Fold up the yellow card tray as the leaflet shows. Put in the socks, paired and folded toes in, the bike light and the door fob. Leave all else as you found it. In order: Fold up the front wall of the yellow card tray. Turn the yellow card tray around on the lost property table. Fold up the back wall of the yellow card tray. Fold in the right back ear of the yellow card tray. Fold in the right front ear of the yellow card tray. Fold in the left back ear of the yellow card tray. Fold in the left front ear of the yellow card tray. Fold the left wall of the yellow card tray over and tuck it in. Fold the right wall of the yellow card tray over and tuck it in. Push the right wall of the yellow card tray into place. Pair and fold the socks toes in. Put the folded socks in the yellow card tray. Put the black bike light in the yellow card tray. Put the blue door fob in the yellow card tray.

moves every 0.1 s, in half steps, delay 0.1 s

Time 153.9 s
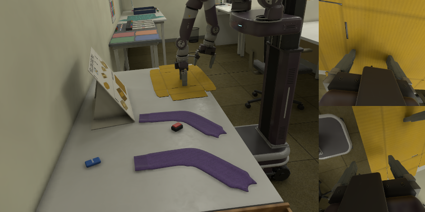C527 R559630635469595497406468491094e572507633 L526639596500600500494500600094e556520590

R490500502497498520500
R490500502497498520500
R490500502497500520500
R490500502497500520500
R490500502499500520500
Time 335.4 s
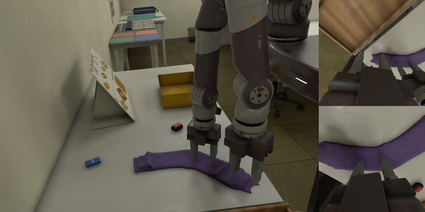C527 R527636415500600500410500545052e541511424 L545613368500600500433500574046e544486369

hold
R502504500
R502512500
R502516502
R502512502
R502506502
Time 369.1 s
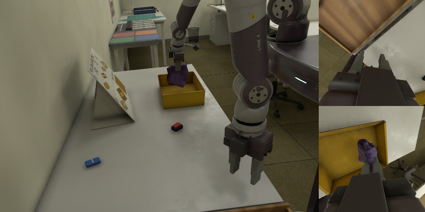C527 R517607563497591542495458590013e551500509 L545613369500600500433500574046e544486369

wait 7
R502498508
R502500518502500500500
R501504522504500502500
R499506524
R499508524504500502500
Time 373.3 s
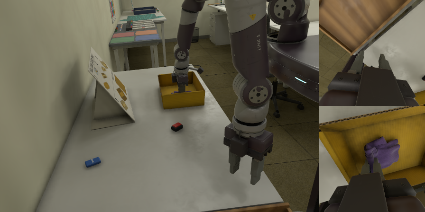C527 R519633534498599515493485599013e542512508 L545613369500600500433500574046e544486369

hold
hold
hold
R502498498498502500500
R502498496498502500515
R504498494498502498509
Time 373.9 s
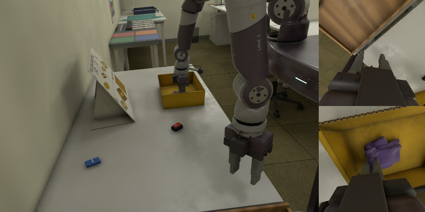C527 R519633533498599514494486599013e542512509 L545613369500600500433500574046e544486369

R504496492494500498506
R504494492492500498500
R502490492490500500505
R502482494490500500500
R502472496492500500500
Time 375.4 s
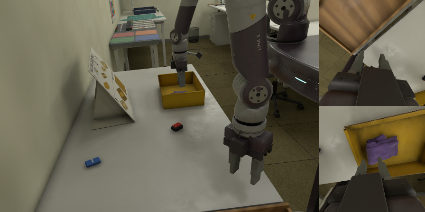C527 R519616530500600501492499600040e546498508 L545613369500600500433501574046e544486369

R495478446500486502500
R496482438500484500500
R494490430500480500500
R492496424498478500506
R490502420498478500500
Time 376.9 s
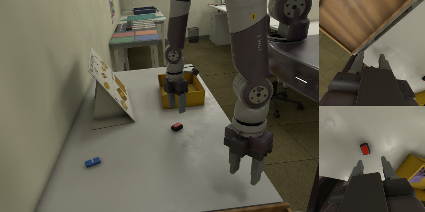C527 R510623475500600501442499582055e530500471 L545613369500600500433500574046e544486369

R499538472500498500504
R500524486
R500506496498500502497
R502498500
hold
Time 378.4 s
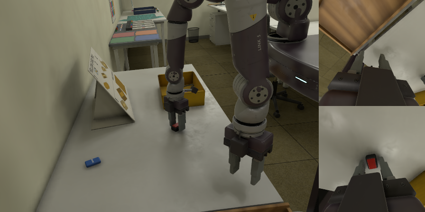C527 R509639471500600500436500577044e526513469 L545613369500600500433500574046e544486369

hold
R502498500500500500496
hold
R500498500500500500496
hold
R502498500500500500496
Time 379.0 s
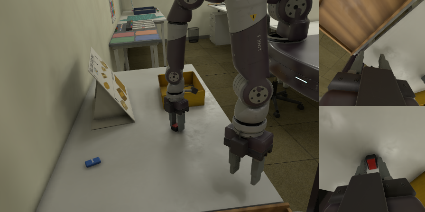C527 R509639471500600500436500577036e526513469 L545613369500600500433500574046e544486369

hold
R502498500500500500496
hold
R502498500500500500496
hold
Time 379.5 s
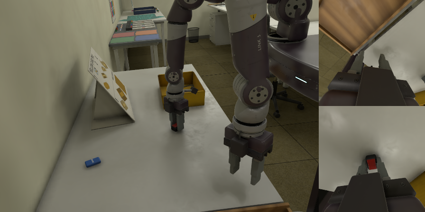C527 R509639471500600500436500577029e526513470 L545613369500600500433500574046e544486369

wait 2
R502480500
R502460502
R502450506
R504450512
R504452516500502500500
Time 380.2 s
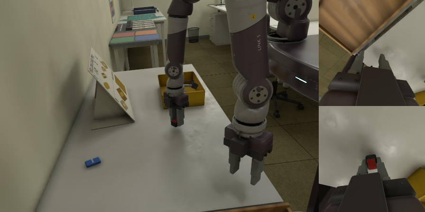C527 R509631472500600500436500577029e528505471 L545613369500600500433500574046e544486369

R505454520500504500500
R507456532500506500500
R509456544500508500500
R510460558500510500500
R514464566502512498500
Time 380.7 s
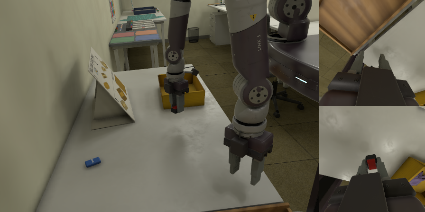C527 R511619480500600500440500580029e533495478 L545613369500600500433500574046e544486369

R516468576502512498500
R518472582502512500500
R520482583500512500500
R518488582500514500500
R516492582502516500500
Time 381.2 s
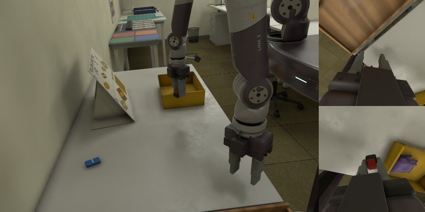C527 R515613500500600499449501586029e540491492 L545613369500600500433500574046e544486369

R514494584502516500500
R516496584502516500500
R518496586502518500500
R520498587502518500500
R518498586502516500500
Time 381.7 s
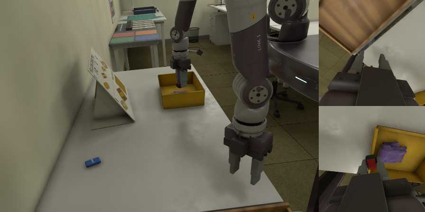C527 R520612523500600499463500593029e547493506 L545613369500600500433500574046e544486369

R516500586502516500500
R514504586502516500500
R512508584502516500500
R512508582502514500500
R510510578502514500500
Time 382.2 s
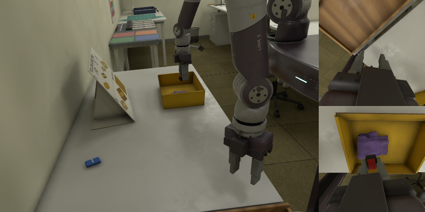C527 R523613545500600499477501597029e552500518 L545613369500600500433500574046e544486369

R508510576502514500500
R510514572502514500500
R512520568502512500500
R512528564502512500500
R510536560502510500500
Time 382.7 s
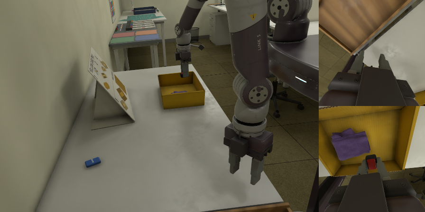C527 R526617564500600499488501599029e556512526 L545613369500600500433500574046e544486369

R507542546502508500500
R505546530502506502500
R504548516502504502500
R504548510
R502546504
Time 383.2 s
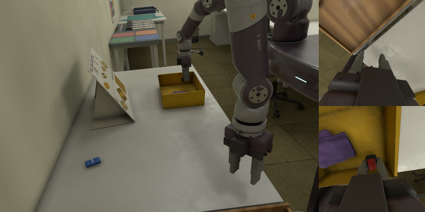C527 R528631574500600500494500600029e558529530 L545613369500600500433500574046e544486369

R502540502
R500524498
hold
hold
hold
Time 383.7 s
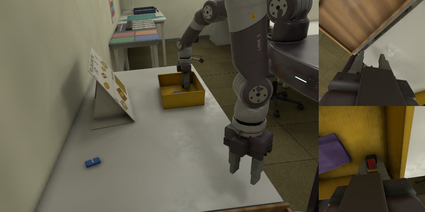C527 R528636575500600500494500600029e558535530 L545613369500600500433500574046e544486369

R502498498
R502502500
R502504500
R502506498
R502506498
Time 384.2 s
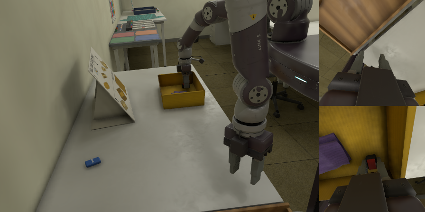C527 R528638575500600500494500600029e558537530 L545613369500600500433500574046e544486369

hold
R502496498
hold
hold
R502498498
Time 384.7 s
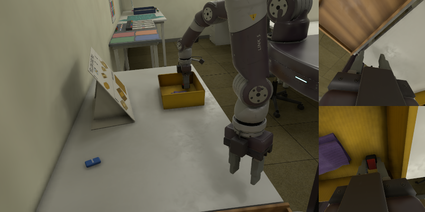C527 R528638575500600500494500600029e558537530 L545613369500600500433501574046e544486369

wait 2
R502496498500500500515
hold
R502494498
R502492498
hold
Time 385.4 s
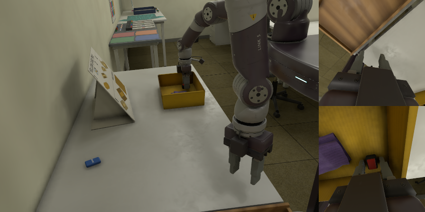C527 R528637575500600500494500600044e558536530 L545613369500600500433500574046e544486369

hold
R502496498
hold
R502494498
R504478498
R504460498
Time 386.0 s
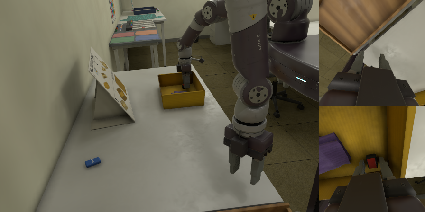C527 R528636575500600500494500600044e558534530 L545613369500600500433501574046e544486369

R504448496500500498500
R502442492
R498436486500498500500
R495432478
R495442466500498500500
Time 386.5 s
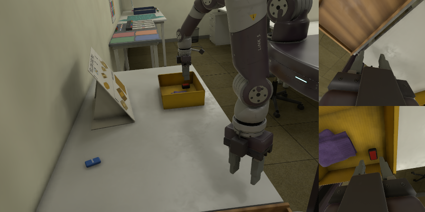C527 R527621572500600501493499600044e558518529 L545613369500600500433501574046e544486369

R493456456500496498500
R492470442498494498500
R490478428498494500500
R488484414
R488486406498496500500
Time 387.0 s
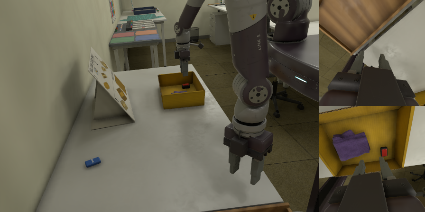C527 R524613556500600501490499599044e554503521 L545613369500600500433501574046e544486369

R489488402498494500500
R487490402500492500500
R487494402500494500500
R487496400498494500505
R485498400498494500500
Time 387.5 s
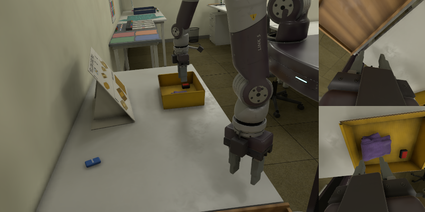C527 R520612531500600501484499599048e548494508 L545613369500600500433501574046e544486369

R483500402498494500500
R481502401498494500500
R481500399498494500500
R483500398498494500500
R483500396498494500500
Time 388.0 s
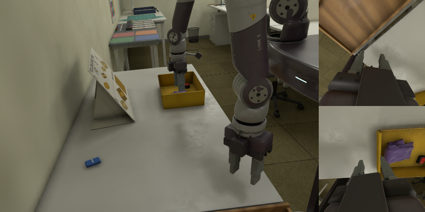C527 R515612506501600501479499598049e541491493 L545613369500600500433501574046e544486369

R481500395498494500500
R481498395498494500500
R481498395498494502500
R481502395498494502505
R481504395498494500500
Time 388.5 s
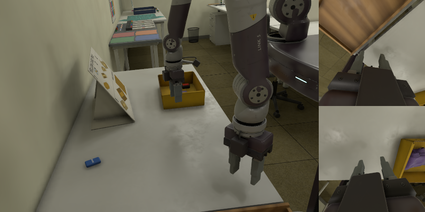C527 R509612479500600501474499596055e536491474 L545613369500600500433500574046e544486369

R481504395498494500497
R481504397498494500500
R483504400498494500500
R483506400498494502500
R481508399498494502500
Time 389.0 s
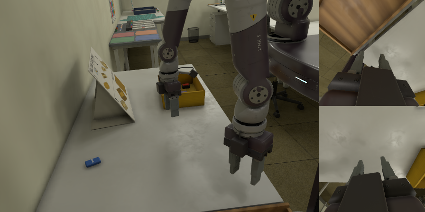C527 R504614453501600501469500595052e534494456 L545613369500600500433500574046e544486369

R482506406500494500500
R482504408498494500505
R484506412498494502500
R486508414498494502500
R486508416
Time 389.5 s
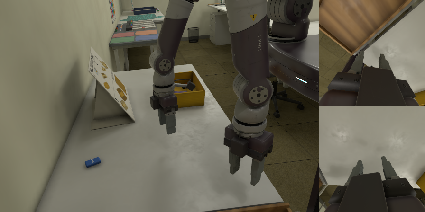C527 R498616427500600501463499593057e534499441 L545613369500600500433500574046e544486369

R484506416498496500500
R486506420498496500500
R484506424498496500503
R486508430
R488506436498498502495
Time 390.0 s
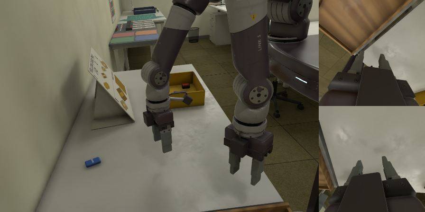C527 R494618409501600501461500592060e535508429 L545613369500600500433500574046e544486369

R490506440498496502500
R489504444
R489504450500498500500
R491504456
R495502474
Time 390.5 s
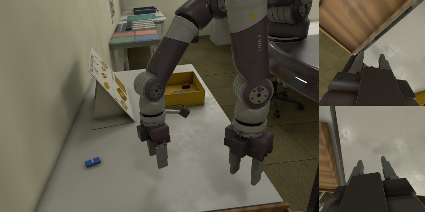C527 R491620394501600501459500591054e536517422 L545613369500600500433500574046e544486369

hold
hold
hold
hold
R502498502
R502498504
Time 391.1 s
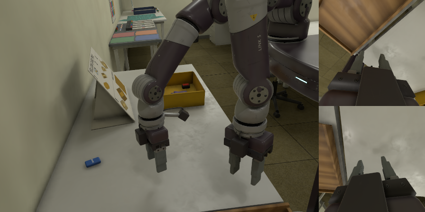C527 R491620394501600501459500591054e536518422 L545613369500600500433500574046e544486369

hold
hold
hold
B500496500
B500486500
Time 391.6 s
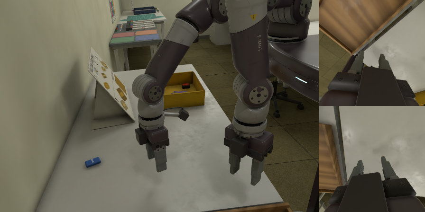C527 R491620395501600501459500591054e536518422 L545613369500600500433500574046e544486369

B499471500
B498456500
B498446500
B498440500
B498441500
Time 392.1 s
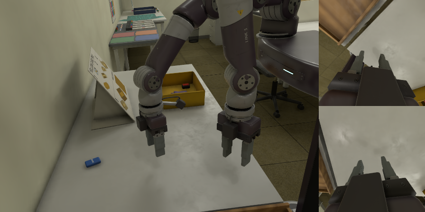C527 R489620418501600500459500591054e534518445 L544613392500600500433501574046e543486393

B498446500
R502498496 B498456500
B499469500
B500484500
B505496500
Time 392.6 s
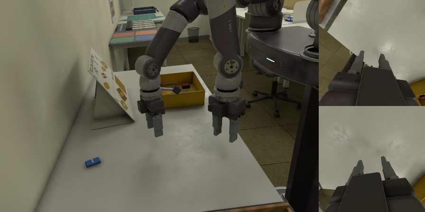C527 R488620438501600500459500591054e534518465 L543613413500600499433501574046e542486412

B515500500
B528500500
B540499500
B550499499
B556499499
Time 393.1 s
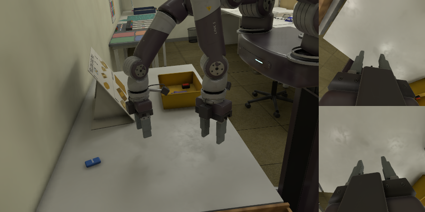C527 R473620437500600500459500591054e518518464 L527613411500600500433500574046e526486411

B558499500
B557499500
B553499500
B546499500
B536499500
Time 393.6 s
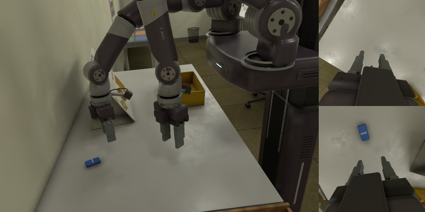C527 R444620435501600501459500591054e490518463 L499613409501600500433500574046e498486410

B524499499
B511499500
hold
hold
hold
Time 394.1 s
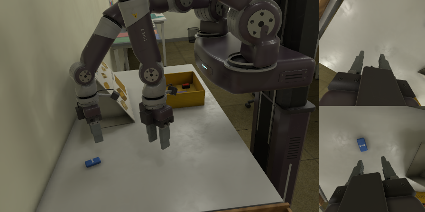C527 R439619435500600500459500591054e484517462 L493613409500600500433500574046e492486409

hold
hold
hold
hold
hold
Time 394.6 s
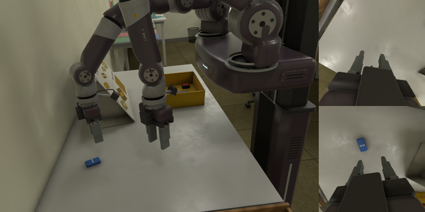C527 R438620435501600501459500591054e483518463 L493613409500600500433500574046e492486409

hold
hold
R496506490498498504500
R493512480496498508503
R491518474494498512500
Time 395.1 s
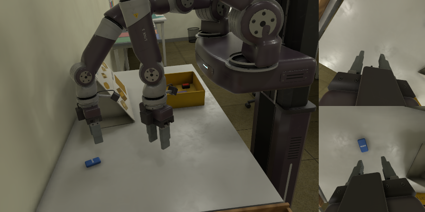C527 R437622432497600499458500591057e484519462 L493613409500600500433500574046e492486409

R491522472492496516495
R489528472492496516500
R489532478492496516500
R490534484
R494534488498498504497
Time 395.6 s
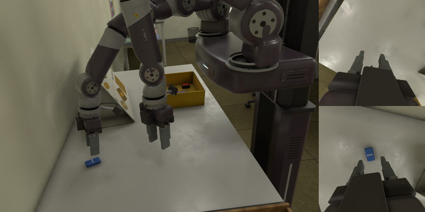C527 R434630425487599493456500590048e485526459 L493613409500600500433500574046e492486409

R496534492
R496528496
R498516498
hold
hold
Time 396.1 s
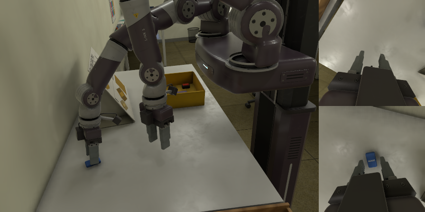C527 R433635424486599493455500589049e485534459 L493613409500600500433500574046e492486409

R502498502
R502500502500500502495
R502506502
R504514502498502502497
R504516502
R504514504500500500500
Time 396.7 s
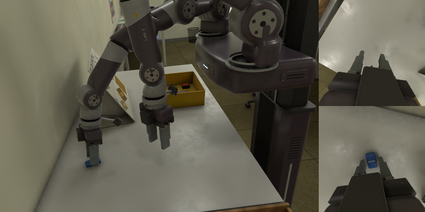C527 R433637424485599493456500590041e485536459 L493613409500600500433500574046e492486409

R502508502
hold
hold
hold
R502498502500500500495
hold
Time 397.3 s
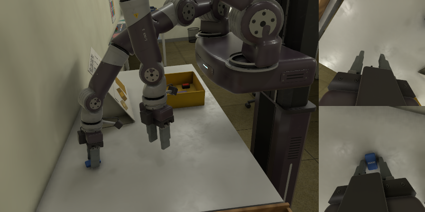C527 R433639424486599493456500590041e485538459 L493613409500600500433500574046e492486409

hold
R502498502500500500495
hold
R502498502500500500495
hold
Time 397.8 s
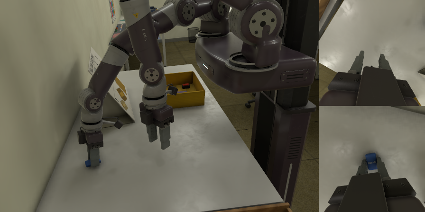C527 R433639425486599493456500590029e485538459 L493613409500600500433500574046e492486409

hold
hold
R502496500498500500495
hold
R502498502
hold
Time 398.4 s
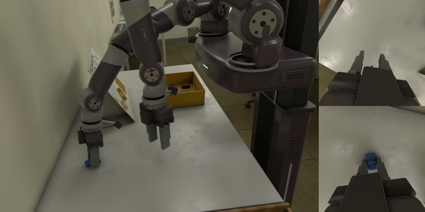C527 R433639424486599492456501590029e485538459 L493613409500600500433500574046e492486409

R502488504
R506472504
R508458508502500500500
R510456512
R512456516502500500500
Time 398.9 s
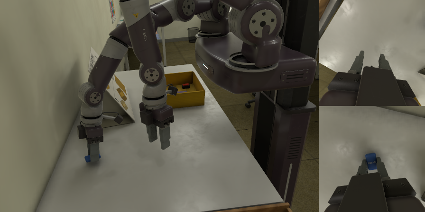C527 R434631426486599493456500590029e485529459 L493613409500600500433500574046e492486409

R515458520500500502500
R519458529498500504500
R523458539
R529460547498500502500
R535462553498500504500
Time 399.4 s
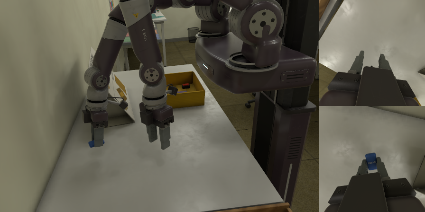C527 R439622434483598491456500590029e486511463 L493613409500600500433500574046e492486409

R538466559500500504500
R536472563500502504500
R534476563498504504500
R534478565498508504500
R534480569500510504500
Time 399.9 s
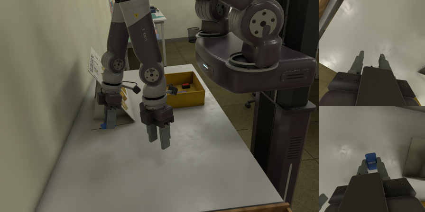C527 R449615449478597490458500591029e489497470 L493613409500600500433500574046e492486409

R538484571500510504500
R540486575500510504500
R540486579500512504500
R536488581498512504500
R530492583498512502500
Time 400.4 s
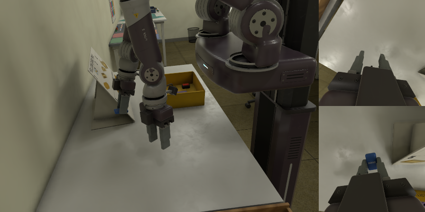C527 R459611471473596491468500595029e502493485 L493613409500600500433500574046e492486409

R524496587500516502500
R518496588502522502500
R514496590502528500500
R512496592502530500500
R510498592502530500500
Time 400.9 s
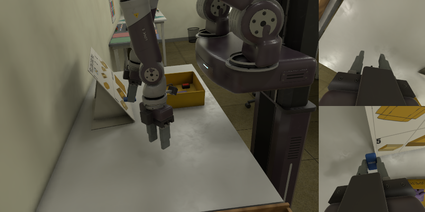C527 R463611491471595496486500599029e509492498 L493613409500600500433500574046e492486409

R508498594502530500500
R508498596502530498500
R510498594502530498500
R514496592502530500500
R516494590502530500500
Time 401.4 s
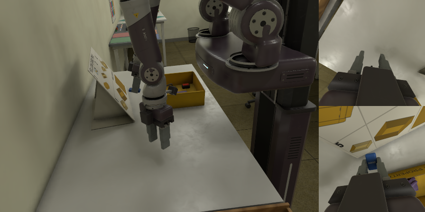C527 R466611515471596503513501599029e511492510 L493613409500600500433500574046e492486409

R520492591502532500500
R520494591502532498500
R522494589502530498500
R526496585502530498500
R530496581502530498500
